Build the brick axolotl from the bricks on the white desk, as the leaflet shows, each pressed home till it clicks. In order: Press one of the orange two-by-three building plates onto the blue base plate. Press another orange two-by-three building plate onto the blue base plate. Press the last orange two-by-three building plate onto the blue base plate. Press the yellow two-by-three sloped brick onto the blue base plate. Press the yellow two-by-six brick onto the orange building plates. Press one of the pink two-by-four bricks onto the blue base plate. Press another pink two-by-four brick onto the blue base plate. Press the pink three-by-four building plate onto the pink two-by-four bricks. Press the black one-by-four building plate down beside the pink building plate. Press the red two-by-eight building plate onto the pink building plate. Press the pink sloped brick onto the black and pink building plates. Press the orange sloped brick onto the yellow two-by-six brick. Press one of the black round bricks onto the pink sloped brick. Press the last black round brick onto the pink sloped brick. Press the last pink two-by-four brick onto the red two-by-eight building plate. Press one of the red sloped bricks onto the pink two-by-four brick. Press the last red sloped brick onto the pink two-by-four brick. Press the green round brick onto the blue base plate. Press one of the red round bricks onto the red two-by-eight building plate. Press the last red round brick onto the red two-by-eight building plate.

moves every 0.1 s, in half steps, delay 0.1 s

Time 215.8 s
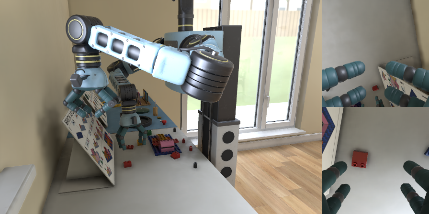C516 R472603485508599487584500555076t518454631i519546631m481546631r481454631e447536564 L460546398500600500400500509022t519519609i519481609m481481609r481519609e529516378

R502494504i500498500m500499500r500502500
R501476506500506500500t500504500i500495500m500495500r500505500
R497454512502512502500i500495500
R490436535504524502500t500504500i500495500m500495500r500505500
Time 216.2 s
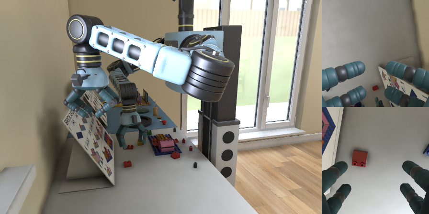C516 R472600486507599487585501552070t518457631i519543631m481543631r481457631e447535564 L460546398500600500400500509022t519519609i519481609m481481609r481519609e529516378

R481432565506534503500t500505500i500495500m500495500r500505500
R469450598508546503500m500496500r500505500
R459476621510556503500t500500499i500499500m500499500r500501500
R453502636514566502500t500506499i500489499m500490499r500511499
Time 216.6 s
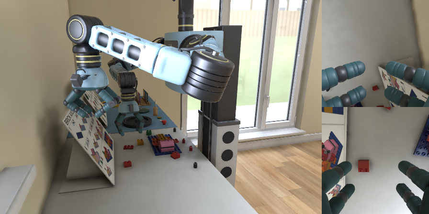C516 R467591499503599489595501531061t518461631i519539631m481539631r481462631e447530578 L460546398500600500400500509022t519519609i519481609m481481609r481519609e529516378

R449516641516574500500t500501500i500499500m500499500r500501500
R444520643518580500500t500508500i500489499m500489499r500511499
R436518644518584498500t500499500i500503500m500503500r500497500e559468608
R426510643518586498500t500499500
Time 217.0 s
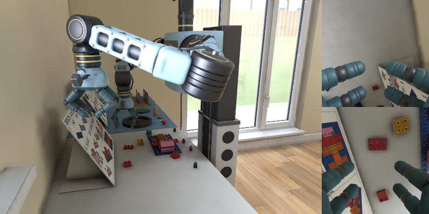C516 R458594522500600497599500488049t518466631i519532631m481532631r481469631e456527598 L460546398500600500400500509022t519519609i519481609m481481609r481519609e529516378

R419500638518588496500
R410488631517588494500
R403478624517588490500
R392470615515588488500
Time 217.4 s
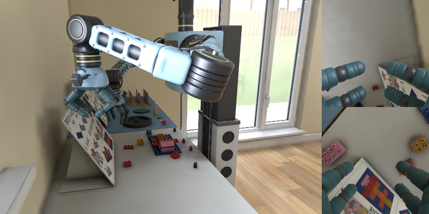C516 R444593543504600506581500442057t518463631i519536631m481537631r481464631e465521610 L460546399500600500400500509022t519519609i519481609m481481609r481519609e529516378

R385468604513586488500
R375478585511582489500
R368494559509578489500
R375526512507572489500e436520429
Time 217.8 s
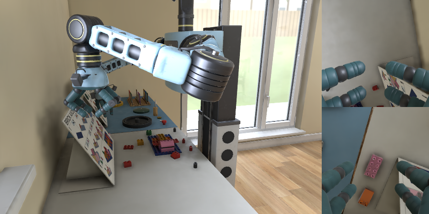C516 R423589558516599507545499411057t518463631i519536631m481537631r481464631e464519609 L460546399500600499400500509022t519519609i519481609m481481609r481519609e529516378

R389556466505564489500e422534400
R414576437503554494500e430540393
R436580431504542496500
R462572448502528500500
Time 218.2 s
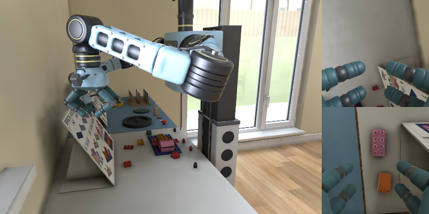C516 R407599550524597503513500401057t518463631i519536631m481537631r481464631e452525593 L460546399500600499400500509022t519519609i519481609m481481609r481519609e529516378

R480560466
R492540485500506502500
R497522494500502502500
hold
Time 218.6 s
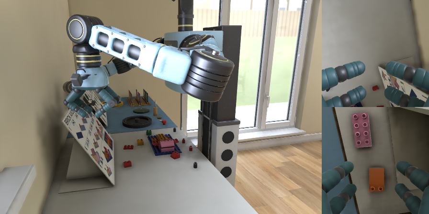C516 R404607546525597502507500400057t518463631i519536631m481537631r481464631e450529586 L460546399500600499400500509022t519519609i519481609m481481609r481519609e529516378

hold
hold
hold
R502514498t500503500i500496500m500496500r500504500
R500530496t500511499i500483498m500483498r500517498
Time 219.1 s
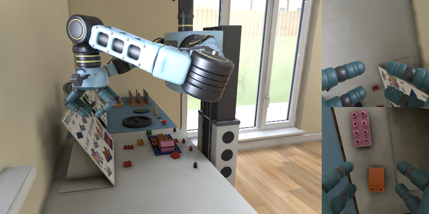C516 R404608546524597502506500400056t518463631i519536631m481537631r481464631e450530585 L460546399500600499400500509022t519519609i519481609m481481609r481519609e529516378

R498544496t500504500i500494500m500494500r500506500
R496550498t500514498i500480496m500480496r500520496
R498548500t500497501i500506501m500506501r500494501
R500540500r500492501
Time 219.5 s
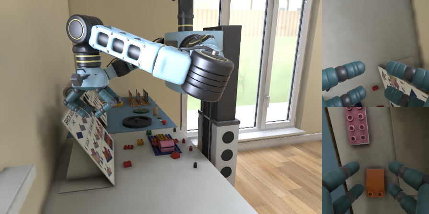C516 R403616545525597502506500400031t518475630i519521629m481522629r481479629e449533581 L460546399500600499400500509022t519519609i519481609m481481609r481519609e529516378

R502528502
R502518502t500497500
R500510502
hold
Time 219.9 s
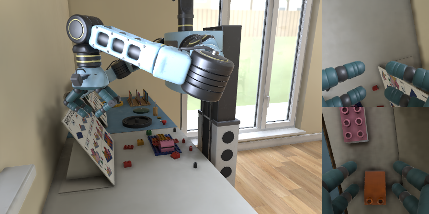C516 R403620545524597502506500400049t518467631i519532631m481533631r481467631e450535579 L460546399500600499400500509022t519519609i519481609m481481609r481519609e529516378

hold
Rt500506500i500494500m500494500r500506500
Rt500512500i500488500m500488500r500512500
Rt500512500i500488500m500488500r500512500
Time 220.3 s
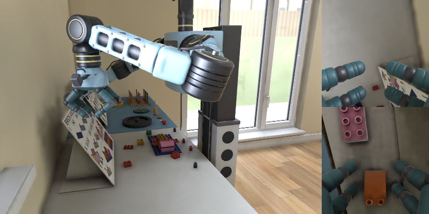C516 R403620545524597502507500400039t518472631i519528631m481529631r481472631e450535579 L460546399500600499400500509022t519519609i519481609m481481609r481519609e529516378

Ri500492500
Rt500507498i500490497m500489497r500510497
Rt500514495i500479492m500477491r500522492
Rt500521490i500469483m500466482r500534483
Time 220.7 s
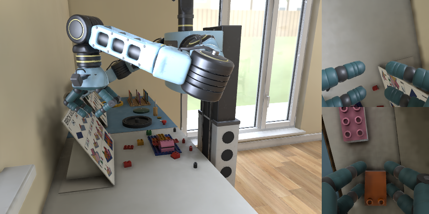C516 R403620545524597502507500400013t518485629i519514629m481521631r481479631e450535579 L460546399500600499400500509022t519519609i519481609m481481609r481519609e529516378

R502500500i500474485m500465481r500534482
Rt500507497i500488494m500469485r500530486
Rt500503499i500494498m500474489r500526489
R502498502t500501500i500497499m500477490r500523490
R502494502t501500500i500499500m500479492r500521492
R502486502t500499500i500501500m500482493r500518493
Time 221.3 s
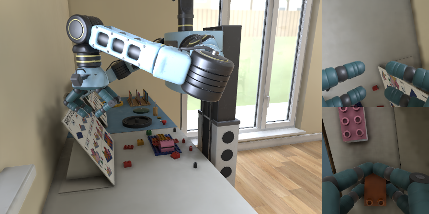C516 R403620545524597502507500400000t518491627i519504625m481521631r481479631e450535578 L460546398500600499400500509022t519519609i519481609m481481609r481519609e529516378

R502478502t500498501i500502501m500483494r500517494
R504468502i500502501m500484494r500516494
R504460502
R504456502m500483494
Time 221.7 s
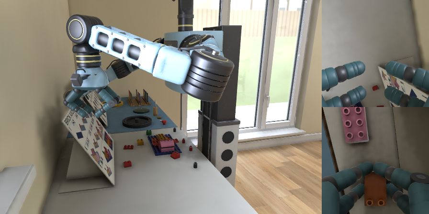C516 R403617545524597502507500400000t519489628i519505626m481521631r481479631e450533581 L460546399500600499400500509022t519519609i519481609m481481609r481519609e529516378

R502466502
hold
hold
R502498502
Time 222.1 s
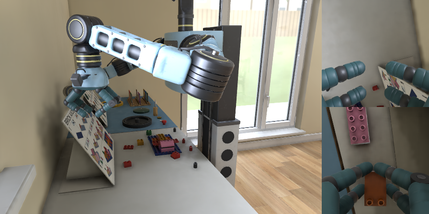C516 R403612545524597502506500400000t519489628i519506626m481521631r481479631e450531583 L460546399500600499400500509022t519519609i519481609m481481609r481519609e529516378

hold
hold
R505480506498496500500
R508460513498490500500
R514440533498476500500
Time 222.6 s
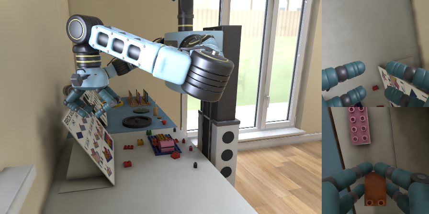C516 R404609546524597502509500400000t519489628i519506626m481521631r481479631e450530585 L460546398500600499400500509022t519519609i519481609m481481609r481519609e529516378

R522432556500460500500
R532434583500442500500
R536440601500428500500
R528434602500418500500
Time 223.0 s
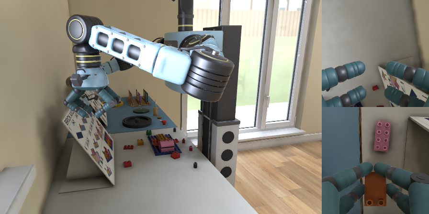C516 R408599558521597508536500407001t519489628i519506626m481521631r481479631e454524597 L460546399500600500400500509022t519519609i519481609m481481609r481519609e529516378

R516432587502416498500
R501470544502426498500
R490522501502438498500
R488554481502456498500
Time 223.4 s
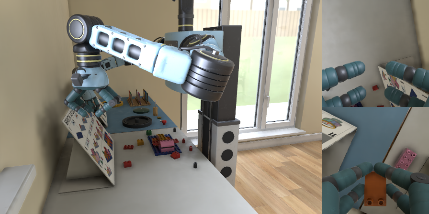C516 R409593568516597517572500431001t519489628i519506626m481521631r481479631e458520602 L460546399500600499400500509022t519519609i519481609m481481609r481519609e529516378

R492556483502470500500
R499536492
R504518498
hold
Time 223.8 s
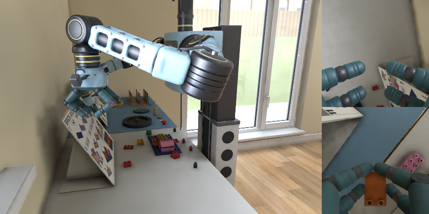C516 R408600566515597519580500441001t519489628i519506626m481521631r481479631e456523599 L460546399500600499400500509022t519519609i519481609m481481609r481519609e529516378

hold
hold
hold
hold
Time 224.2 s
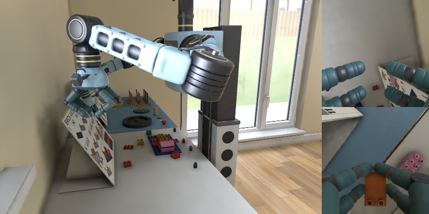C516 R408600565514597519581500441001t519489628i519506626m481521631r481479631e456523599 L460546399500600499400500509022t519519609i519481609m481481609r481519609e529516378

hold
B495499500
B486497500
B475495500
B465494500
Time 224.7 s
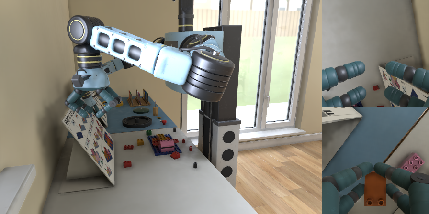C516 R410601567515597520581500441001t519489628i519506626m481521631r481479631e461523602 L463547400500600500400500509022t519519609i519481609m481481609r481519609e535516380

B456492500
B449490501
B443489501
B438488500
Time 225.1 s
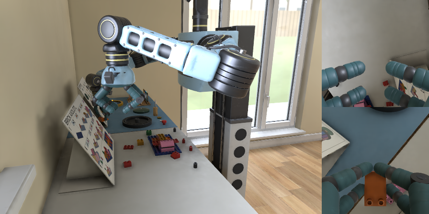C516 R429600575514597519581500441001t519489628i519506626m481521631r481479631e480523611 L482546408500600499400500509022t519519609i519481609m481481609r481519609e554516389

B434488500
B432487501
B432487501
B433487501
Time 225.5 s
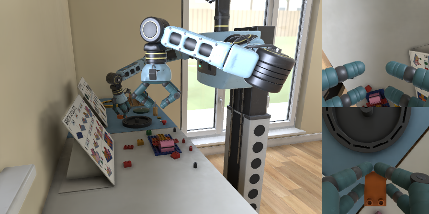C516 R455600587514597519581500441001t519489628i519506626m481521631r481479631e506523623 L508546420500600499400500509022t519519609i519481609m481481609r481519609e581516401

B436488500
B441489500
B448490500
B455492501
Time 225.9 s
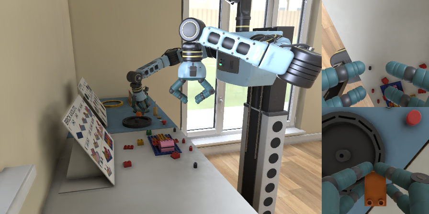C516 R480600599514597519581500441001t519489628i519506626m481521631r481479631e530523633 L533546432500600499400500509022t519519609i519481609m481481609r481519609e604516412

B463493501
B473495500
B483497500
B493498500
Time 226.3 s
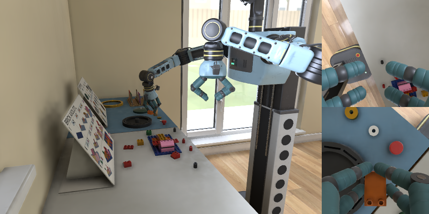C516 R493600605514597519581500441001t519489628i519506626m481521631r481479631e541523638 L546546438499600499400499509022t519519609i519481609m481481609r481519609e615516418

B505491500
B516480500
B524469501
B526464501
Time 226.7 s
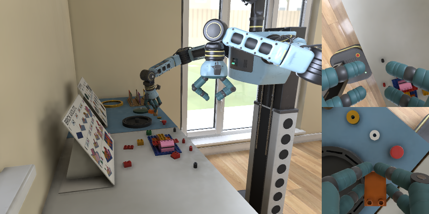C516 R489600608514597520581501441001t519489628i519506626m481521631r481479631e534523644 L542547441499600500400499509022t519519609i519481609m481481609r481519609e608517424

B524466501
B517477501
B507490501
hold
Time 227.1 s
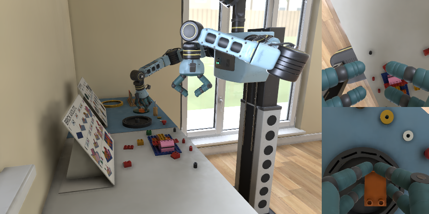C516 R475602620515597519581499441001t519489628i519506626m481521631r481479631e524523653 L529546453500600499400500509022t519519609i519481609m481481609r481519609e600516432

hold
hold
hold
hold
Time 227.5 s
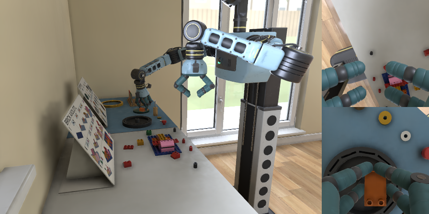C516 R477600618514597520581500441001t519489628i519506626m481521631r481479631e524523652 L531546451499600500400499508022t519519609i519481609m481481609r481519609e600516431

R500500502
hold
hold
hold
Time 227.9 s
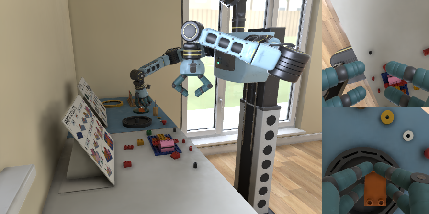C516 R476600618514597520581500441001t519489628i519506626m481521631r481479631e524523652 L531546452500600499400500509022t519519609i519481609m481481609r481519609e600516431

hold
hold
R504498498
R510496479500496500500
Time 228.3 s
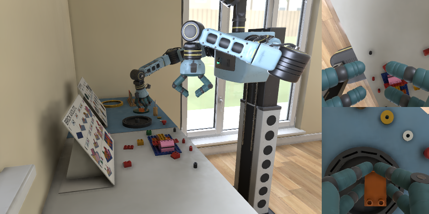C516 R476600618514597520581500442001t519489628i519506626m481521631r481479631e524523652 L530546452500600499400500509022t519519609i519481609m481481609r481519609e600516431

R517496454500490500500
R525494421500482500500
R534492395500472500500
R542494374500462500500
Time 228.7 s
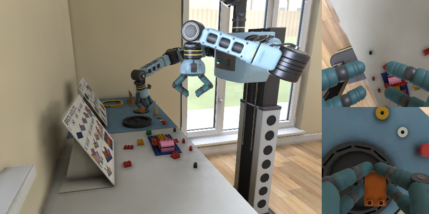C516 R479600610513597521585500447001t519489628i519506626m481521631r481479631e522524648 L531546452500600499400500509022t519519609i519481609m481481609r481519609e600516431

R547500360500454500500
R550500353500446500500
R552498351498442500500
R555494349498440500500
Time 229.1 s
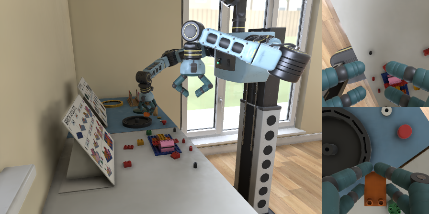C516 R486600587507597524596500471001t519489628i519506626m481521631r481479631e517527636 L531546452500600499400500509022t519519609i519481609m481481609r481519609e600516431

R555492349498440500500
R558492351500444500500
R556494355500448500500
R551500365498456500500
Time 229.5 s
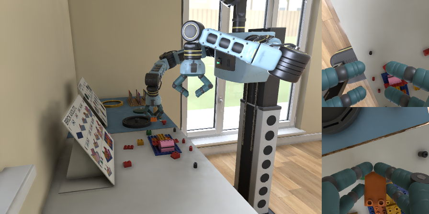C516 R495599562499597525600500505001t519489628i519506626m481521631r481479631e514529617 L531546451500600499400500509022t519519609i519481609m481481609r481519609e600516431

R545506380498466500500
R534518410498478500500
R524530441498488500500
R513538470
